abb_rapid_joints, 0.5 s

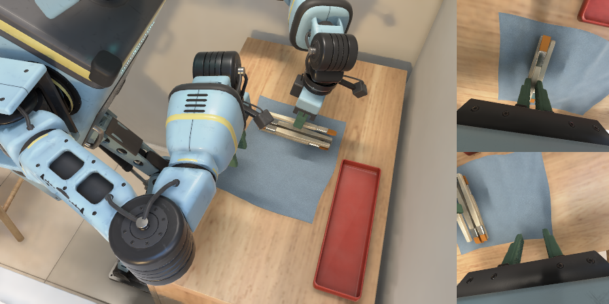R joints 123 31 -85 127 86 -96 102, 403 -96 80, 17 -2 -98, -12 -99 0, 40. L joints 120 16 -87 83 -82 98 61, 512 51 53, -17 2 -98, -12 -99 0, 11. Torso joints 361. Base. Camera 537 -609 771, -17 58 -79, 96 27 -1
T_ROB_R: MoveAbsJ [123.2,31.2,-84.6,127.4,86.4,-96.3,102.4], vmax, fine, tool0;
T_ROB_R: g_MoveTo 39.8;
T_ROB_L: MoveAbsJ [120.2,16.3,-87.1,83.2,-81.8,97.9,61.0], vmax, fine, tool0;
T_ROB_L: g_MoveTo 10.6;
Set_torso [361.1];
Set_base [0.0,0.0,0.0];

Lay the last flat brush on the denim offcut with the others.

T_ROB_L: MoveAbsJ [118.8,15.9,-87.7,84.3,-82.7,96.5,62.4], vmax, fine, tool0;
T_ROB_L: g_MoveTo 0.0;
